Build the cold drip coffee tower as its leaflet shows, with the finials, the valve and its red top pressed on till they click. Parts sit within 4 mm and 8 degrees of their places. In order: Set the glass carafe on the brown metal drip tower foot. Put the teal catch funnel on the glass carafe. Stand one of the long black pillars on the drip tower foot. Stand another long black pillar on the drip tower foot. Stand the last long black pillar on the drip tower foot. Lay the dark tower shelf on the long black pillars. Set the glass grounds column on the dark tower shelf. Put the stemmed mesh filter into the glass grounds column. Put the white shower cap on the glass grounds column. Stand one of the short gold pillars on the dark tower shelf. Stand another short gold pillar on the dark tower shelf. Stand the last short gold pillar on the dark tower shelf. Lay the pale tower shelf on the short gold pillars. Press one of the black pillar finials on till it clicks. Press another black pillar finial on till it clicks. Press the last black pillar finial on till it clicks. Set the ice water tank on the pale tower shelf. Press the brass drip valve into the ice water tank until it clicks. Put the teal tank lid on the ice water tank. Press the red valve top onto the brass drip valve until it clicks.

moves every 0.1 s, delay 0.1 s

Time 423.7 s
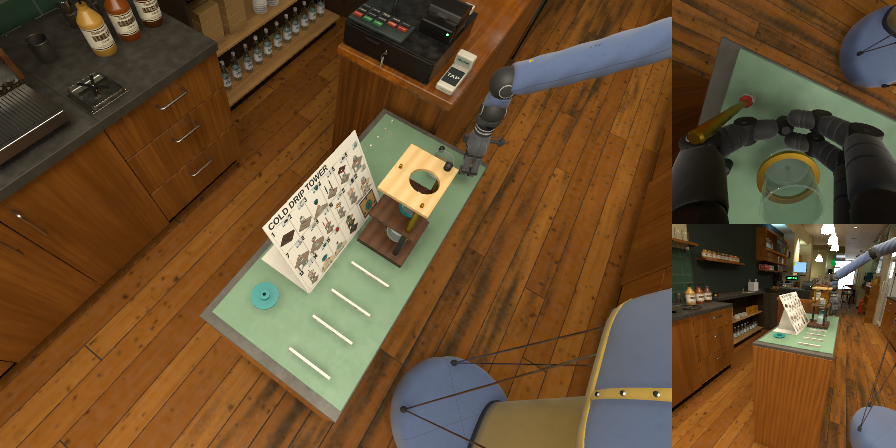C562 R641752447507599492474494404008t500482658i515513660m485512660e719599432

hold
R500488498
R498476496
R493466489500497500500
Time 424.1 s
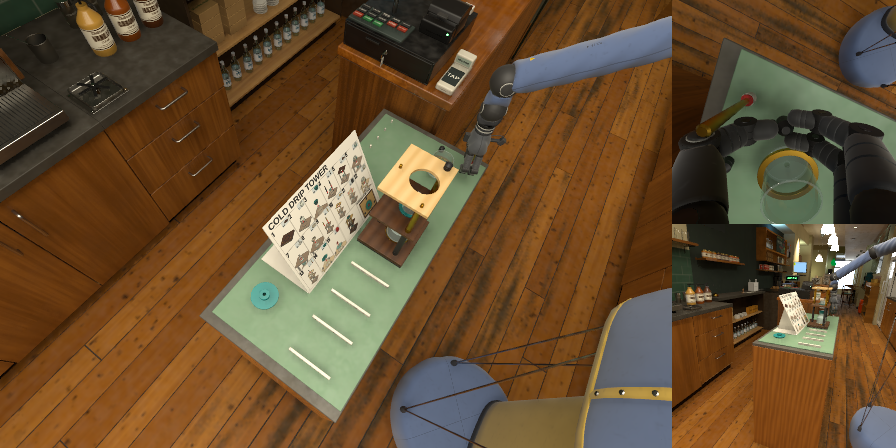C562 R641749447507599492474494404008t500482658i515513660m485512660e720599432

R487461481500493500500t500509496
R482459476499491499500t500510496i500491496m500491495e494488502
R477459473499490499500t500511495i500490495m500490494e487485503
R476459471499489499500t500511494m500489494
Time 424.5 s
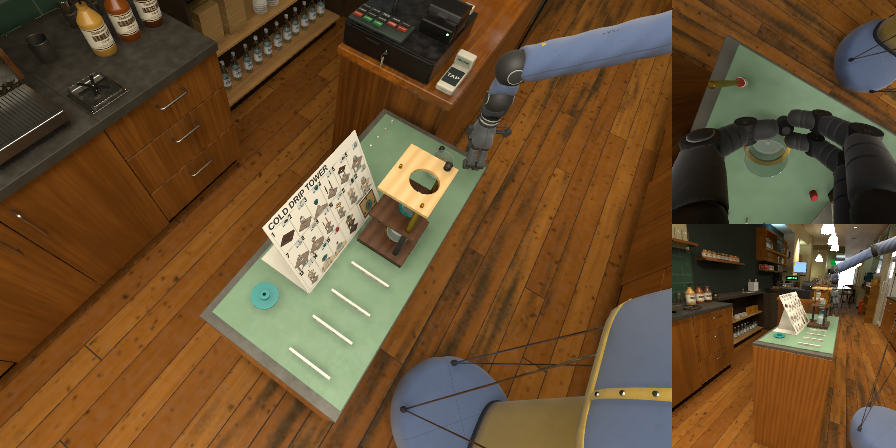C562 R634732439507599492484493401008t500482658i515513660m485512660e722594431

R477459471498489499500
R478459471498490499500
R478459471499490499500
R478459471499489499500
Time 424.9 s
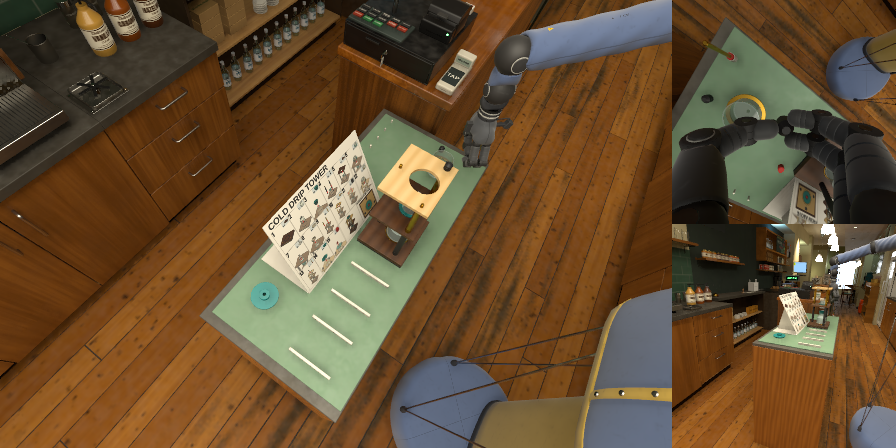C562 R624714428509599492500492400008t500482658i515513660m485512660e717589433

R477459471498489499500e477484503
R477459471498490499500e478482503
R477459471498490499500e476483502
R478459470498489499500e474482501
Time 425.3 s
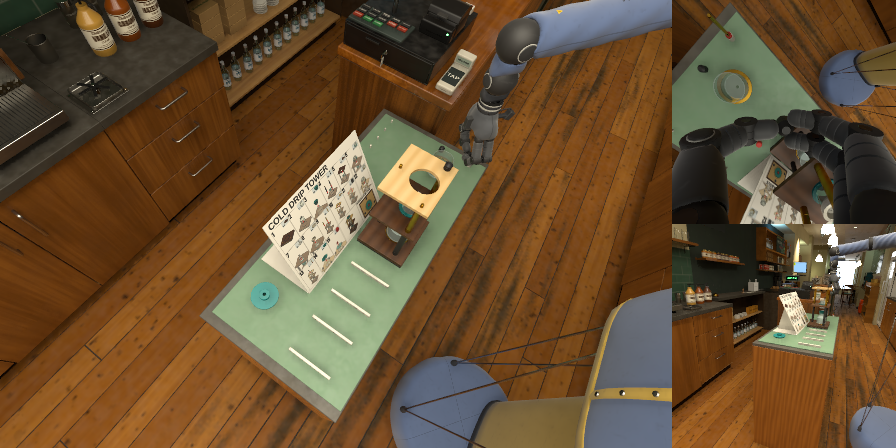C562 R614696416510599493516491402008t500482658i515513660m485512660e708582434

R478460471499489499500e475480501
R478459472499490499500e473474499
R478459471498490499500e472469497
R477459471498490499500e472466495
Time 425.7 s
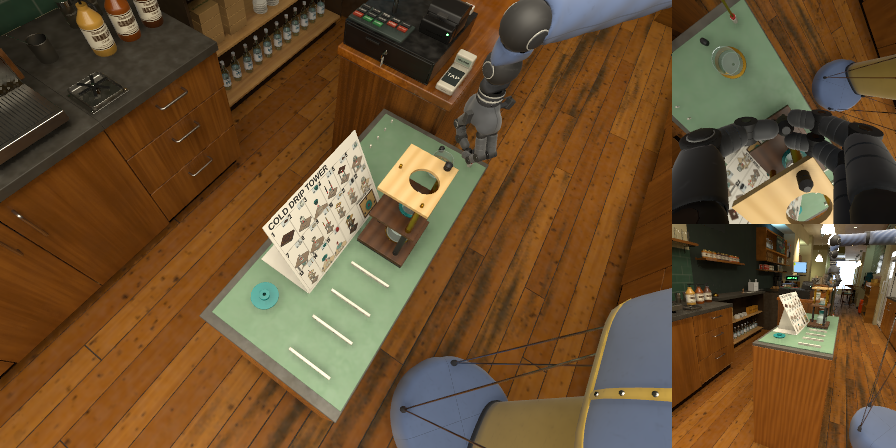C562 R604679404512599493532490406008t500482658i515513660m485512660e696571434

R477459471499489499500e470465493
R478459471499489500500e472466491
R478459471499490500500e474468490
R479460472499490500500e474467488
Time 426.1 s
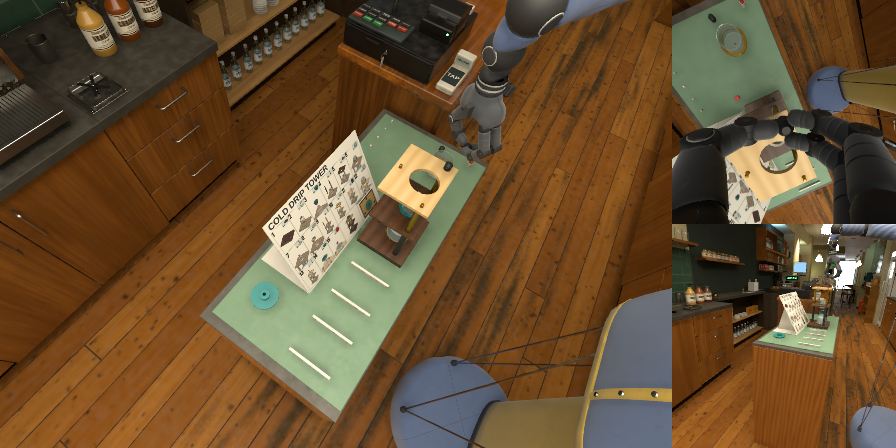C562 R593661392513599494547489413007t500482658i515513660m485512660e683555431

R479461472499490499500e475457483
R478460472498490499500e476444475
R478459471498490500500t500510495e477435466
R478459471499490500500t500511495m500488493e480436462
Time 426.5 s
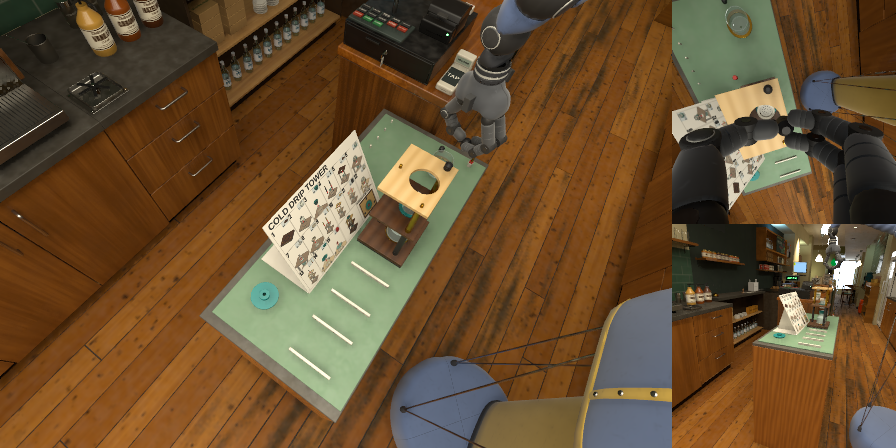C562 R583644380514599494560487421007t500482658i515513660m485512660e670534423

R479459472499490500500i500490495e481452467
R478460472499489500500e482468475
R477463471498489500500t500510495i500491495m500489493e480477478
R477479471498488500500t500511495i500490495m500488493e475486482
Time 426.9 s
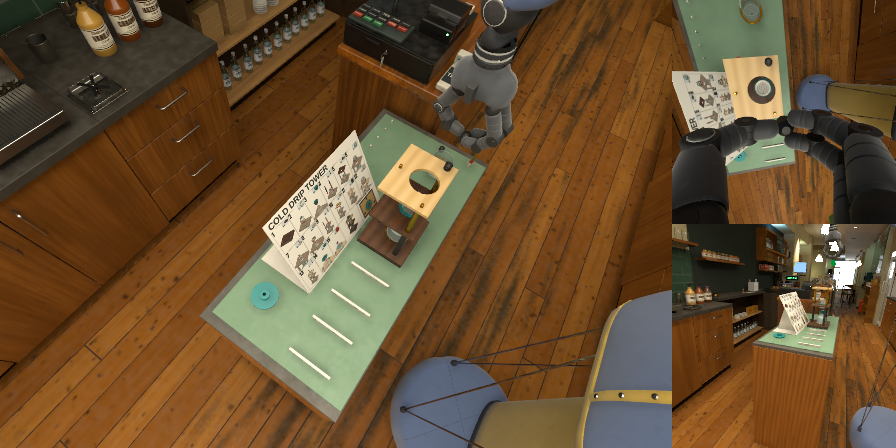C562 R573626368515599496572486433007t500482658i515513660m485512661e661511407

R478498472499489500500e470496487
R484522479499493500500t500510495i500491495m500489493e472510499
R493542489t500507497i500493497m500491495e478523510
R499552497t500508496i500492496m500490494e482530515
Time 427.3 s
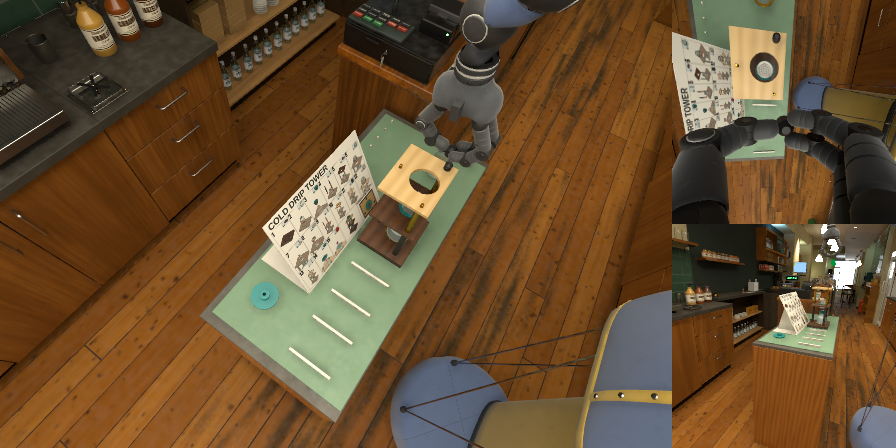C562 R564630359516599497581485443007t500482658i515513660m485512661e648507401

R502553499t500510495i500491495m500489493e484531515
R502552498t500511494i500490494m500488492e484531515
R502550498i500490495e484533514
R501547498e486539517
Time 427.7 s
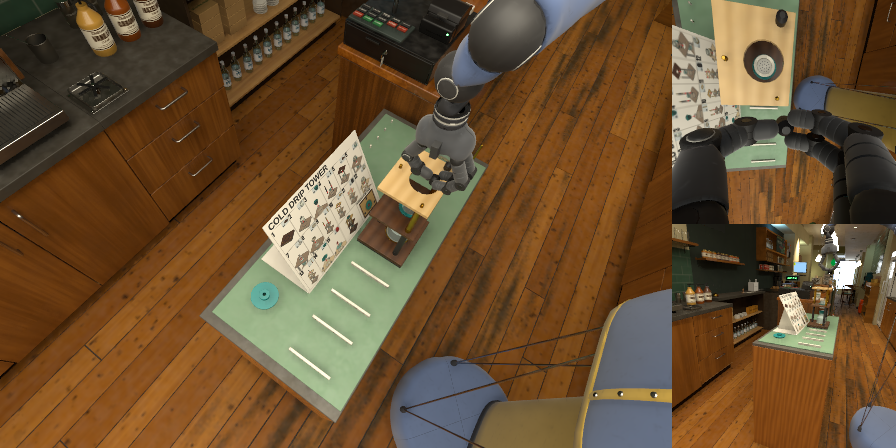C562 R564654359517599496581484443007t500482658i515513660m485512660e639520406

R501541498
R501534499
R501524499
R501513498
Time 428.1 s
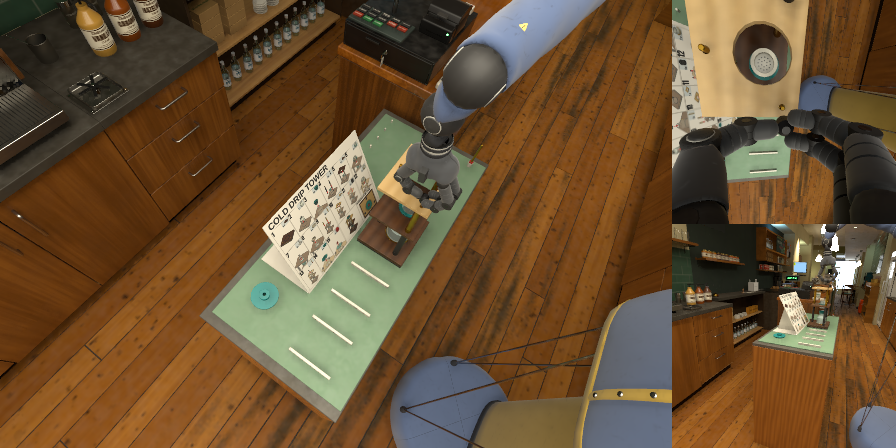C562 R564671359517599496581484443007t500482658i515513660m485512660e633533411

Rt500510495
Rt500507497i500493496m500491494
hold
hold
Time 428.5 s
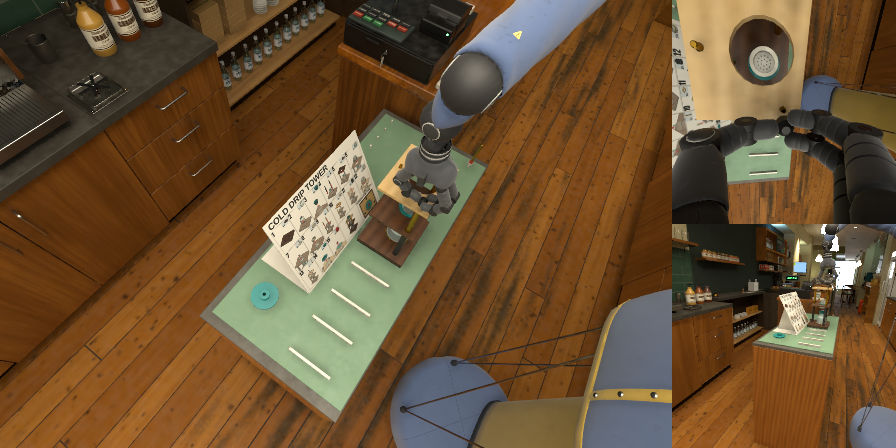C562 R565673359516599496581485443008t500482658i515513660m485512660e632536412

R503501501
R506503504
R506504504
R504504501
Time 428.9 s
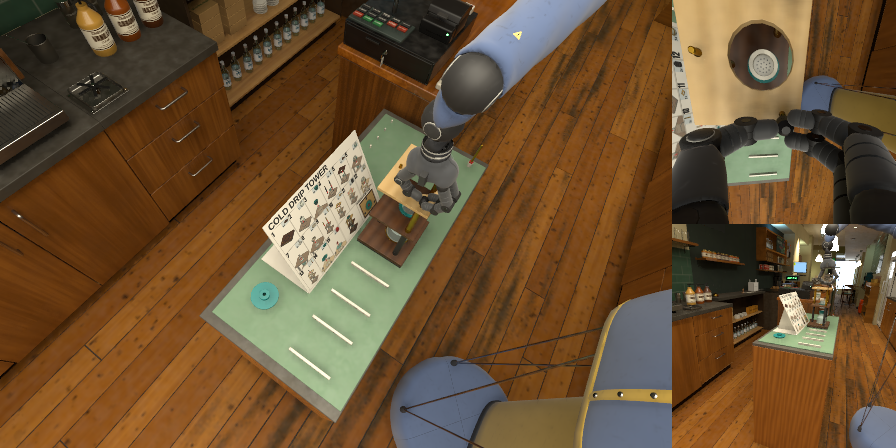C562 R566675360516599496581485443008t500482658i515513660m485512660e633537413

R502503499
hold
hold
hold
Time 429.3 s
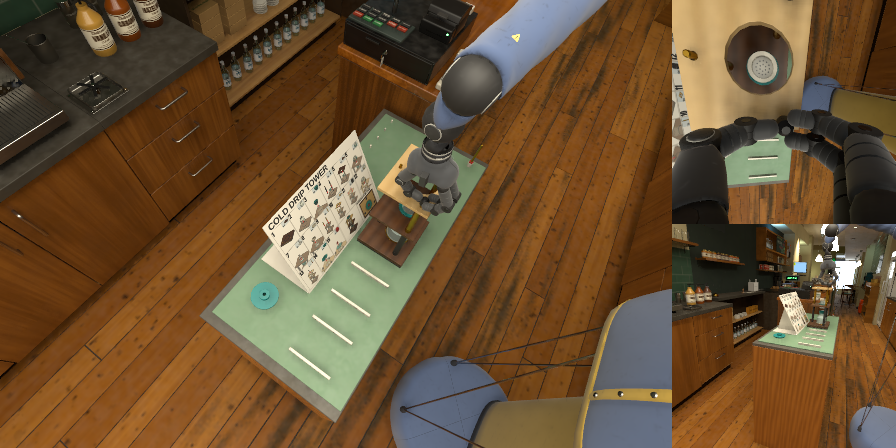C562 R567676361516599496581485443008t500482658i515513660m485512660e634538414

hold
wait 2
R501499499
hold
hold
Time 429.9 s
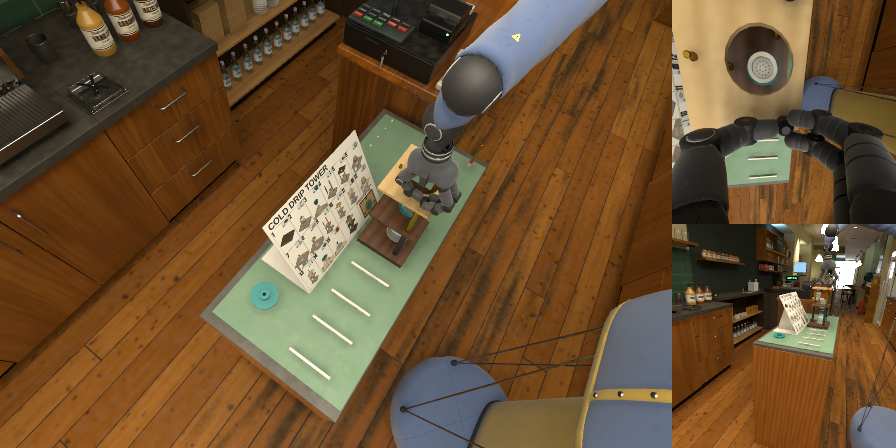C562 R567676361516599496581485443008t500482658i515513660m485512660e634538414

R500499498
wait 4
R500500497
R500503497
R500504498
R500503499
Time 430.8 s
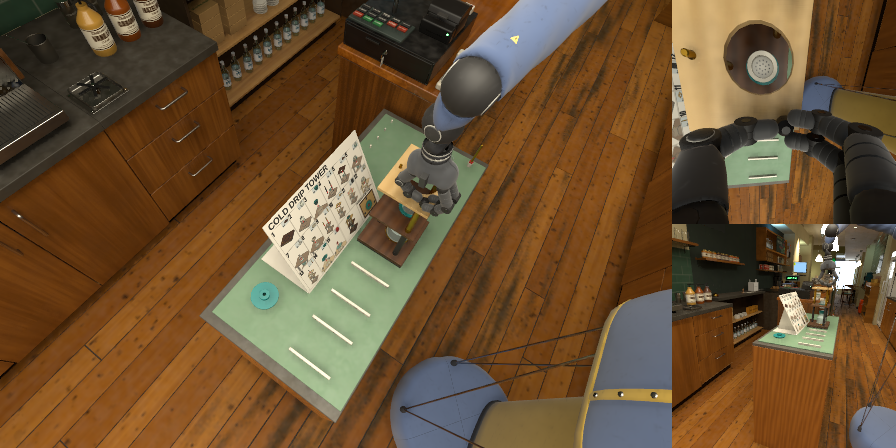C562 R567677361516599496581485443008t500482658i515513660m485512660e633539414

hold
R501499498
hold
hold
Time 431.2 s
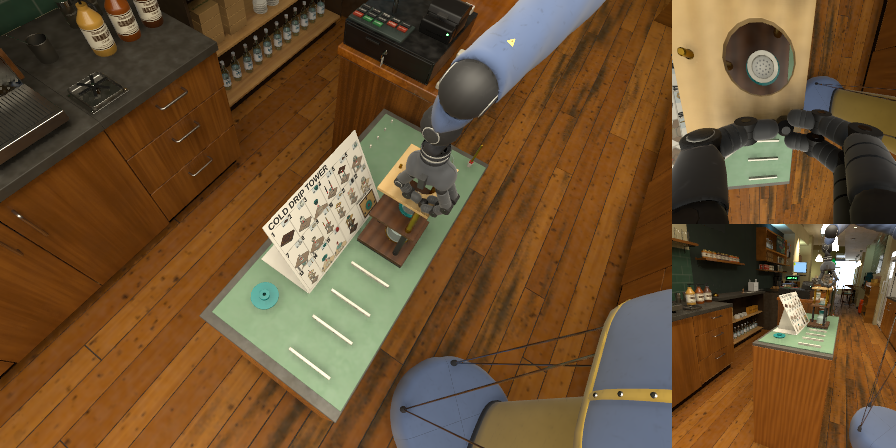C562 R567678361516599496581485443008t500482658i515513660m485512660e633539414

R500501498
R500503498e499501500
R500503498
R500503498
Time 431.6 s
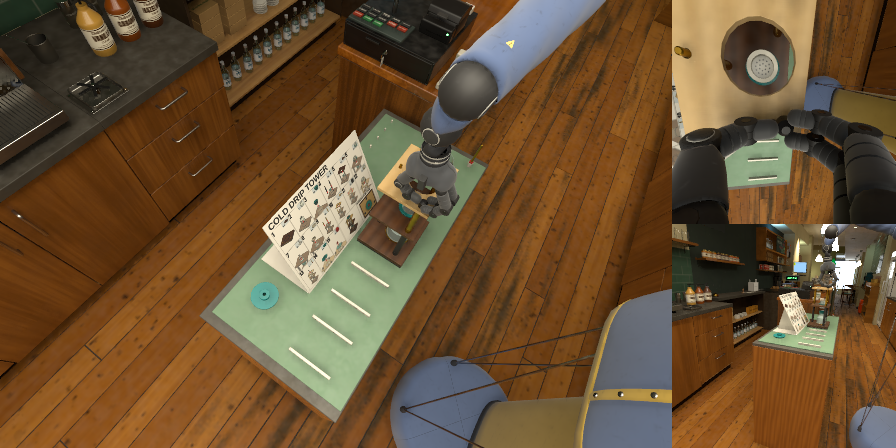C562 R567679361516599496581485443008t500482658i515513660m485512660e632539414

R501504498
R501505498t500508497i500492497m500490494
Rt500510496i500491496m500489493
Rt500511496i500490496m500488493
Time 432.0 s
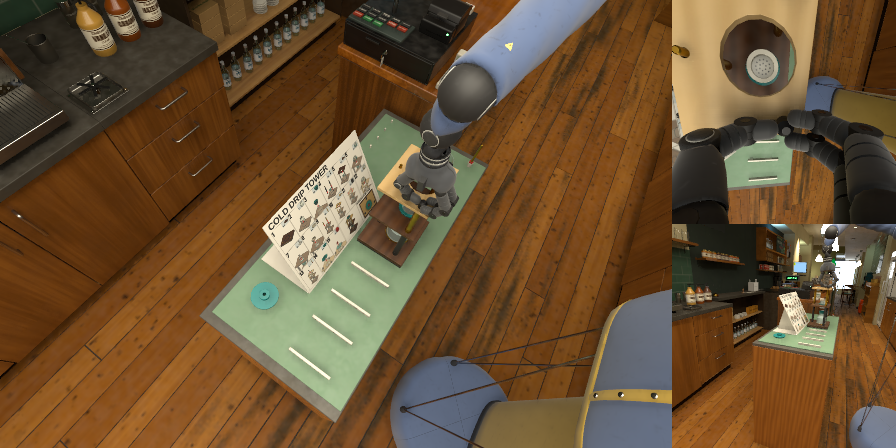C562 R567680361516599497581485443008t500482658i515513659m485512660e632540414

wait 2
R501502498
R501500498
R501498498
R501496498
R501496498
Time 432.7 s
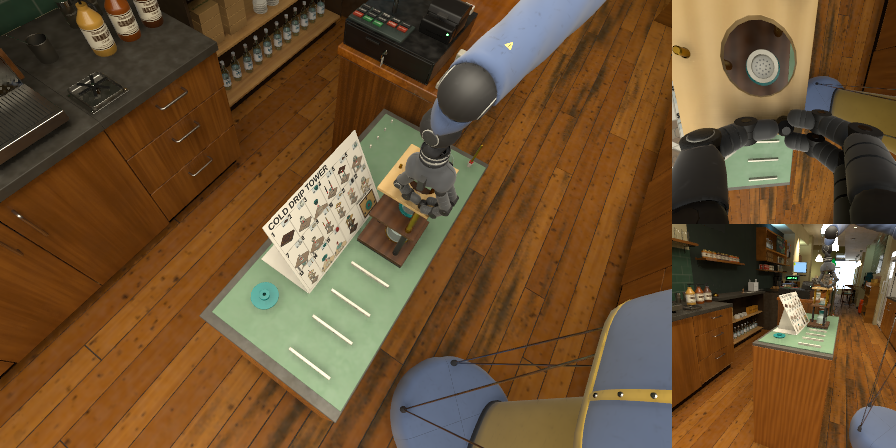C562 R567680361516599497581485443008t500482658i515513660m485512660e632540414

hold
hold
hold
R500500498
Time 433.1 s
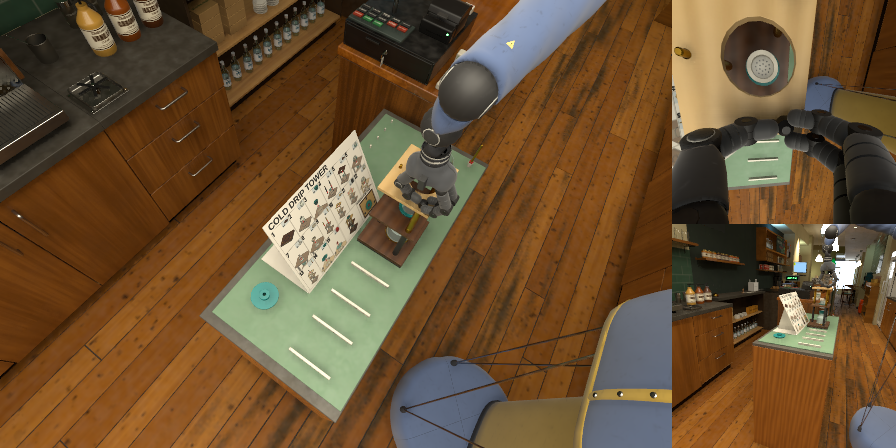C562 R567679361516599496581485443007t500482658i515513660m485512660e633539414

R500501498t500508496i500492496m500490494
Rt500503499i500497499m500497498
Rt500499500i500501500m500501500
Rt500498500i500502500m500502500
Rt500496500i500503500m500504500
Rt500495500i500504500m500504500
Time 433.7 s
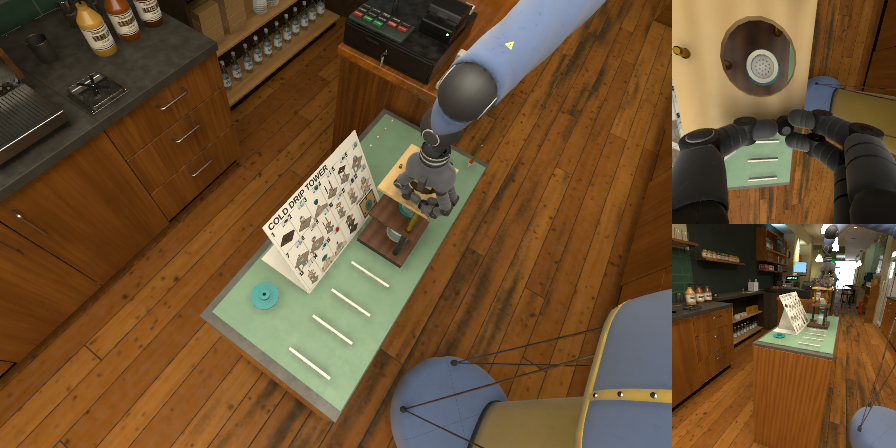C562 R567679361516599496581485443010t500481659i515514660m485513661e632540414

Rt500488501i500514500m500515500
Rt500493500m500513499
Rt500496500i500508500m500509500
Rm500503500
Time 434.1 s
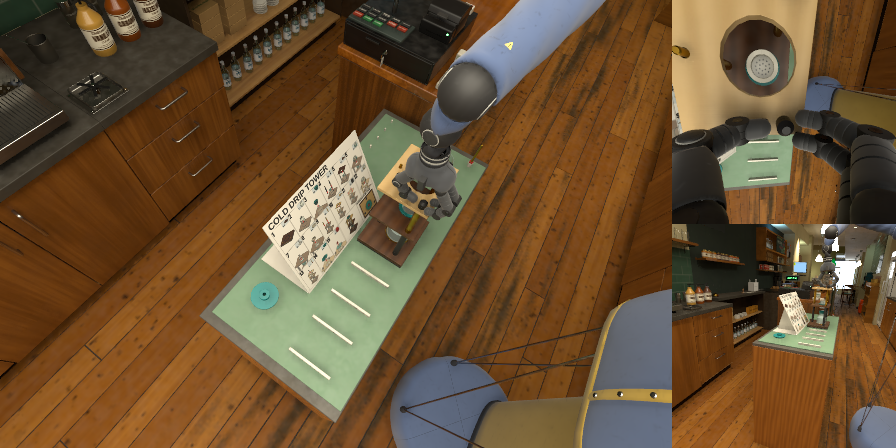C562 R567680361516599496581485443030t500471659i515525660m485524660e632540414

Rt500501500
R500492498
R500482498
R501469500
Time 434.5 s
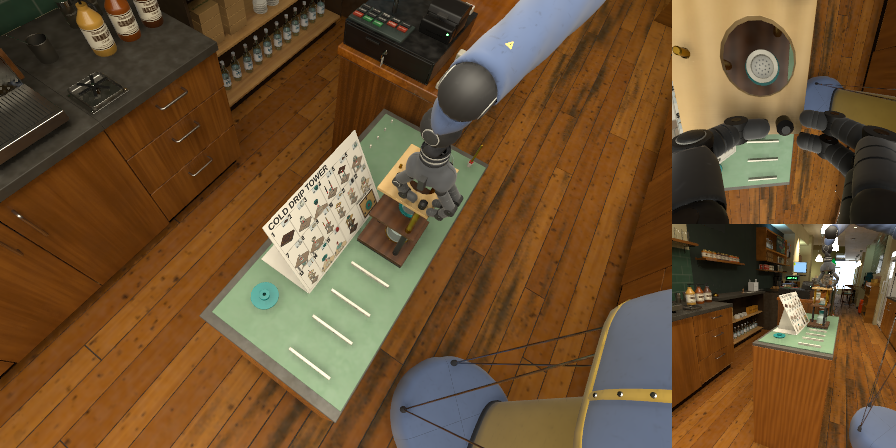C562 R567679361516599496581485443033t500472659i515527660m485527660e633539414

R503458502e518476497
R508458511e526476499
R513464524500501500500e535484505
R518480535500502501500e540496512
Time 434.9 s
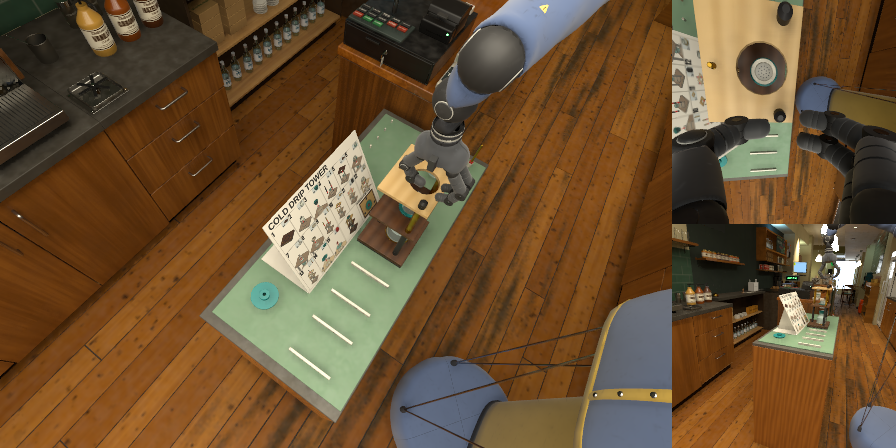C562 R568663363515599496581486443032t500472659i515527660m485527660e641529413

R521498542500502501500t500499500e538506515
R522512544500502500500e534514516
R521517543501502500500e532518517
R521518542501502501500e532517515
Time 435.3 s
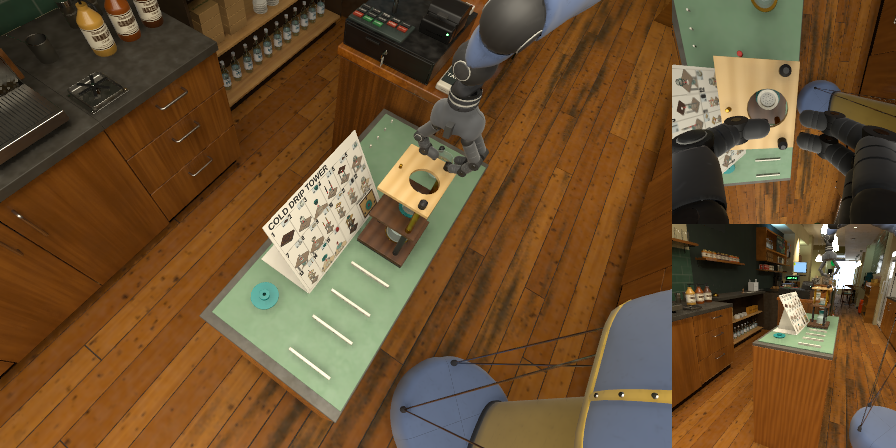C562 R577660381514599495579486441033t500472659i515527660m485527660e659530419

R521518541501502501500
R522518541501502501500
R522518542501502501500
R521518541501502501500e533532515
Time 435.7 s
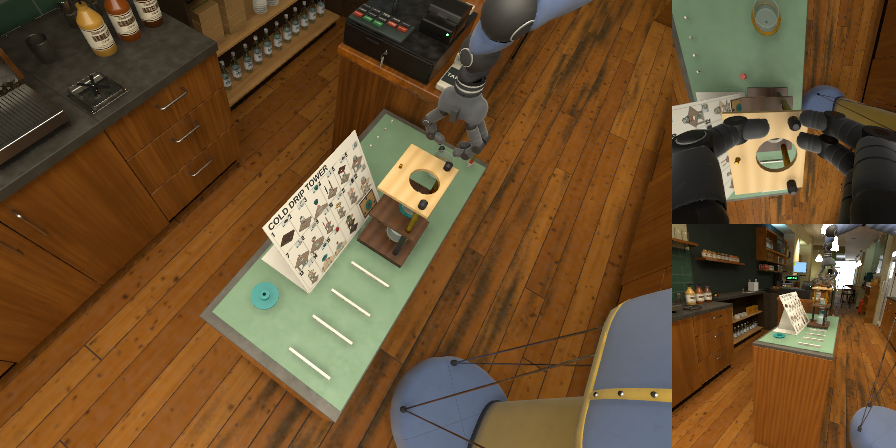C562 R587669401512599495578487438033t500471659i515527660m485527660e674538425

R521518541502502501500e532534514
R522519542502502501500e530524509
R521518542501502502500i500501500m500501500e526517505
R521517542e525519505
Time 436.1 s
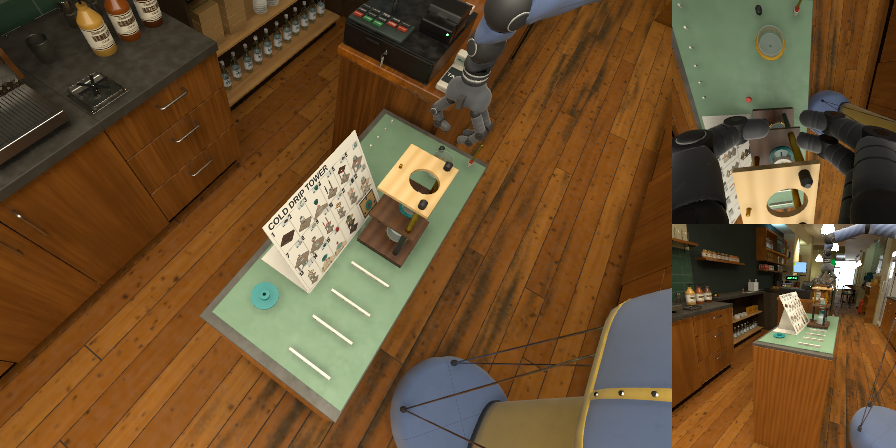C562 R598678420510599494576489436033t500471659i515527660m485527660e688550430

R521517541501502501500e526530507
R521518542502502501500e524530506
R522519543502502501500e520520503
R521518542501502501500e517517502
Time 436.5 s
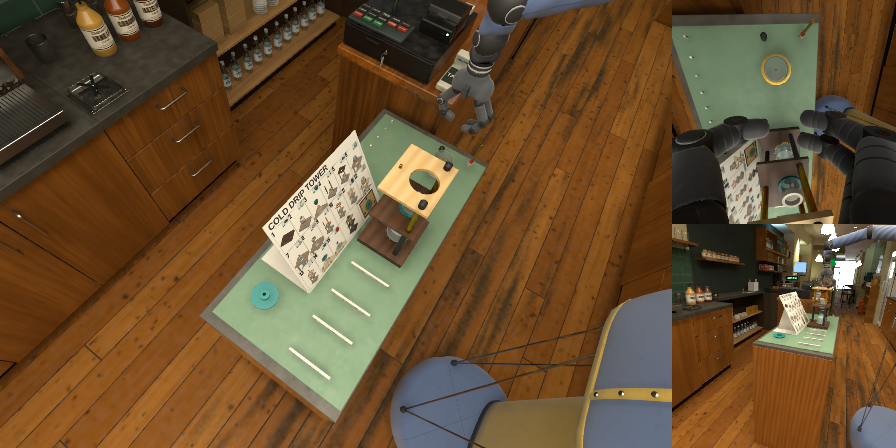C562 R607687439508599494574490434034t500471659i515528660m485528660e700561432

R521517542501502502500t500499500e518526503
R520519541501502502500e515525503
R520524539501502501500
R518530535502502501500
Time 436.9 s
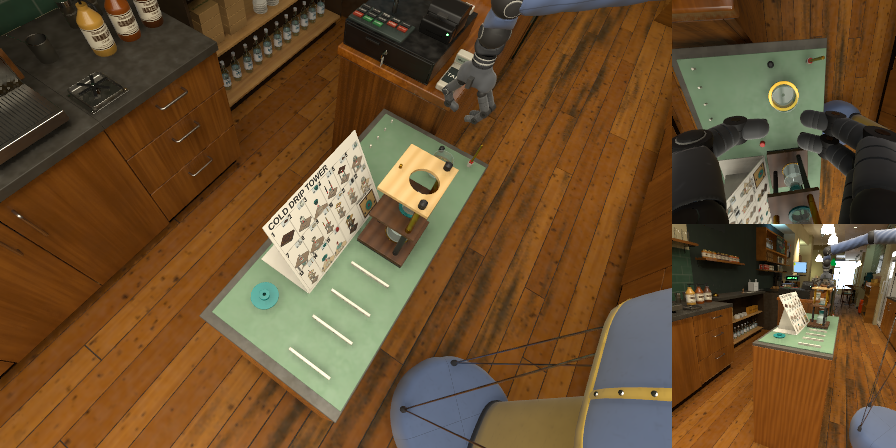C562 R617696459506600494572491431035t500471659i515528660m485528660e708569432

R515536530502502501500
R511541522
R508546515e484519504
R504550508501500501500e482520504
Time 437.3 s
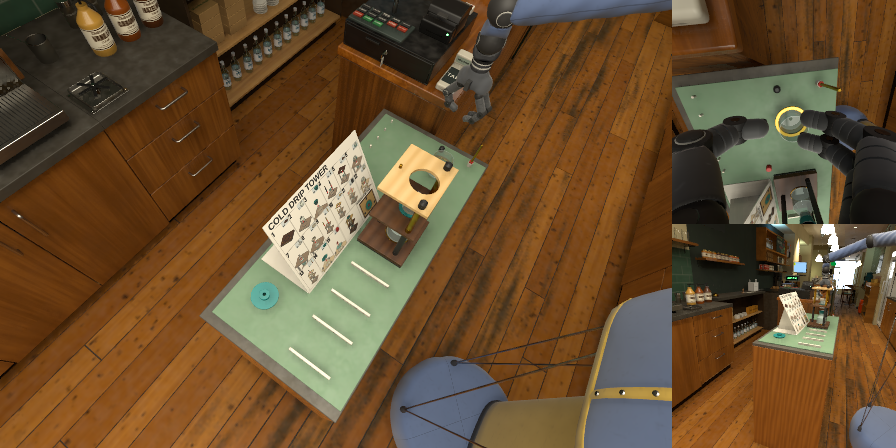C562 R625712473506600494571492430035t500470659i515528660m485528660e707577434

R501550502e481522503
R500548498e482522503
R499544497e483523503
R499536497e485522502
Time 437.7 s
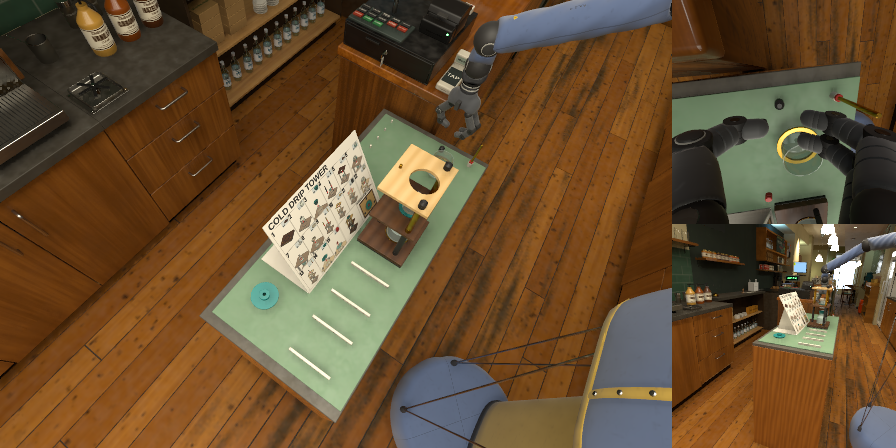C562 R626735475506600494571492430035t500470659i515528660m485528660e699585435

R499527497e492526501
R499513498e498519500
R500505498
hold
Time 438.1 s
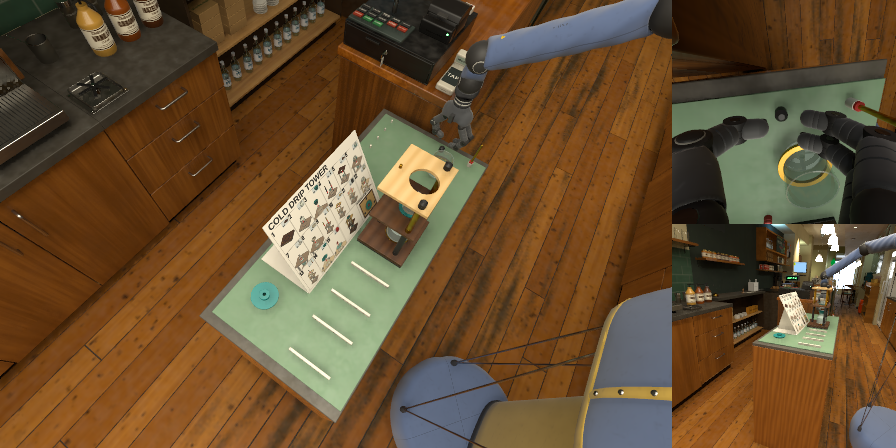C562 R626748475505600495571492430035t500470659i515528660m485528660e696593436

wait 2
R500498498
hold
R500497498
hold
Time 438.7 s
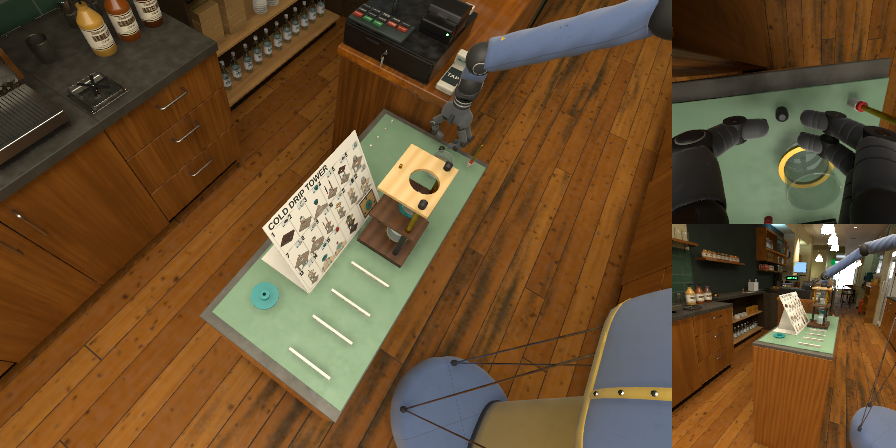C562 R626748475505600495571493430035t500470659i515528660m485528660e696594436

hold
R500499498
R500506498e496513500
R499513498e496520499
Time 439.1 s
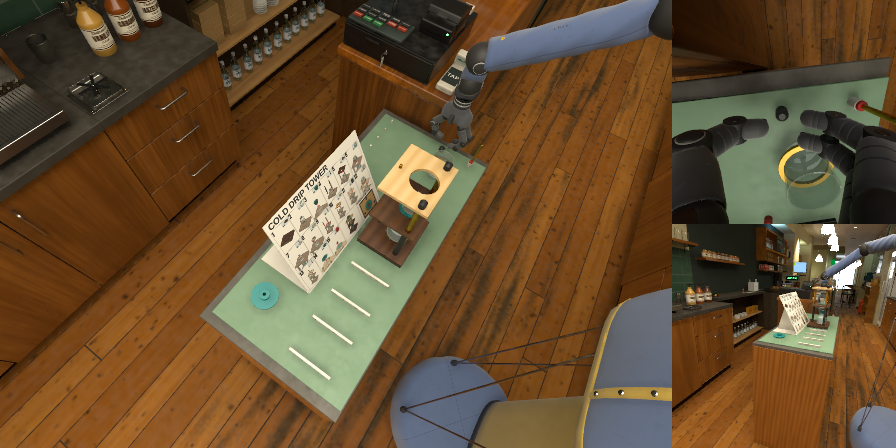C562 R626749475505600495571493430035t500470659i515528660m485528660e696594436

R499517499e495524499
R499518499e494524499
R501517499
R501511498
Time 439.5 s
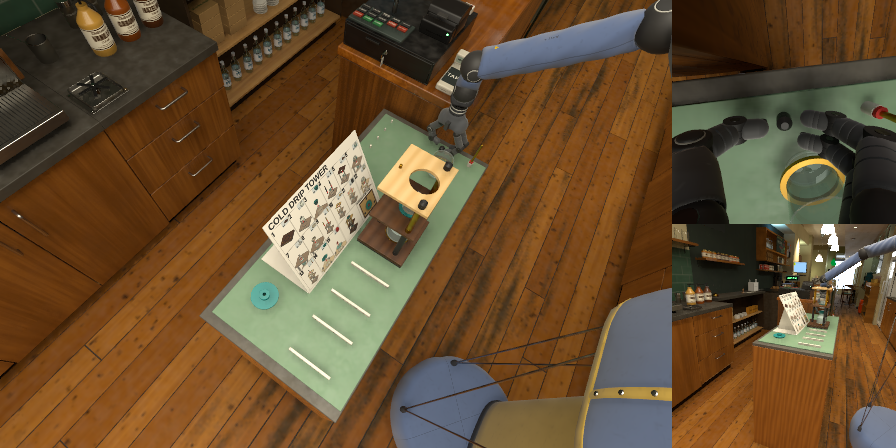C562 R626757475505600495571492430035t500470659i515528660m485528660e695602435

R500504498
R500500498
hold
Rt500505500i500495500m500495500
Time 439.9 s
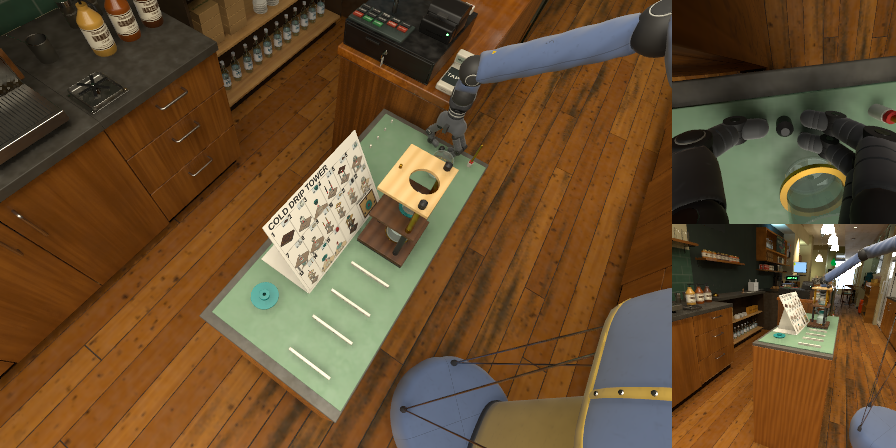C562 R625760475505600495571493430035t500470659i515528660m485528660e695604435

hold
Rt500505500i500495500m500495500
Rt500503500i500495500m500495500
Rt500502500i500495500m500495500
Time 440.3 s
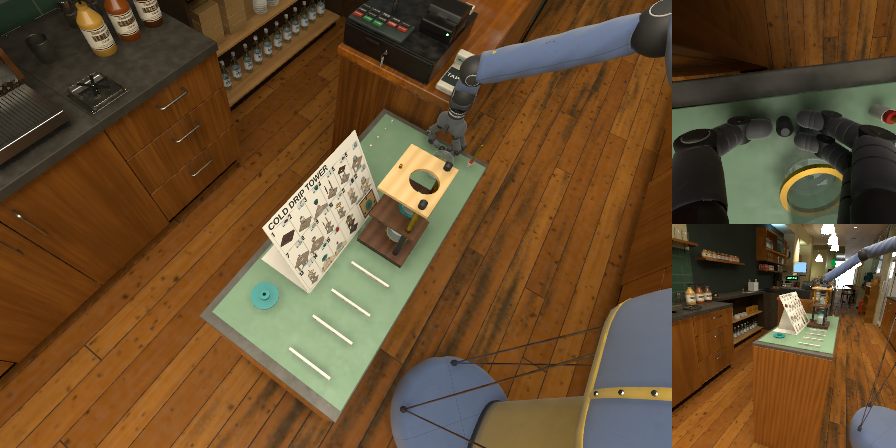C562 R625760475505600495571493430025t500475659i515523660m485523660e695604435

Rt500502500i500495500m500495500
Rt500503500i500495500m500495500
Rt500504500i500495500m500495500
Rt500504500i500495500m500495500
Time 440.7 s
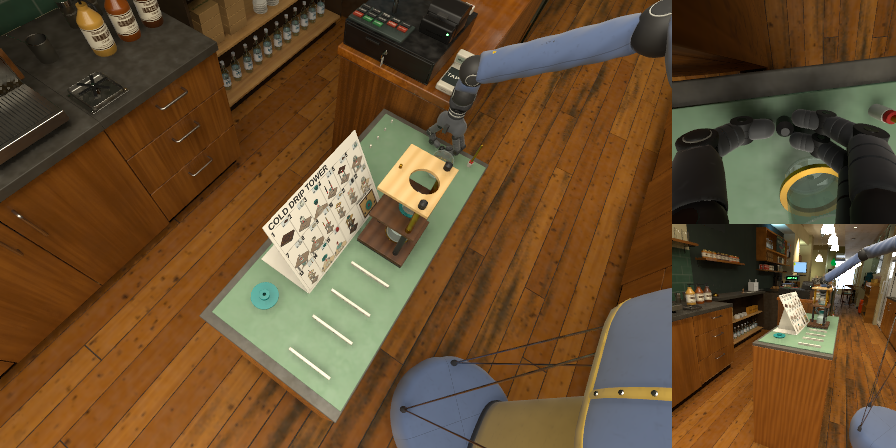C562 R625760475505600495571493430017t500478659i515517660m485517660e695604435

Rt500504500i500495500m500495500
Rt500499500i500499500m500495500
Rt500502498i500498498m500498498
Rt500507495i500494496m500495496
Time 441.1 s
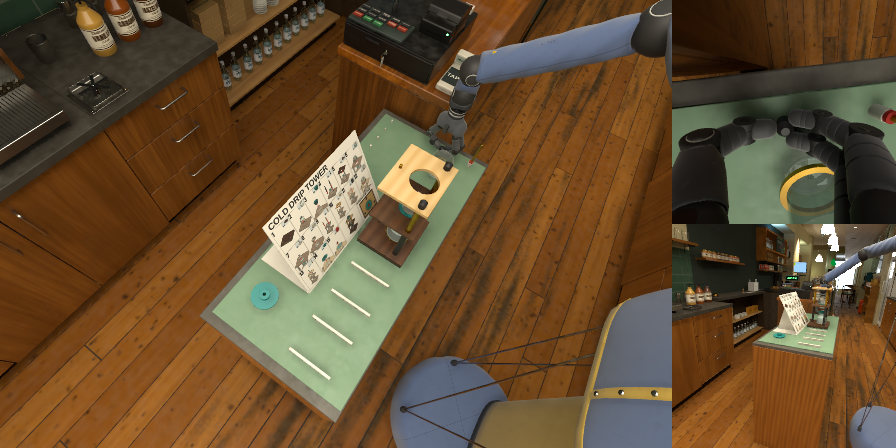C562 R625760475505600495571493430011t500480659i515514661m485513661e695604435

Rt500512493i500491495m500493495
Rt500508496i500493497m500495497
Rt500507497m500494497
Rt500508497i500493497
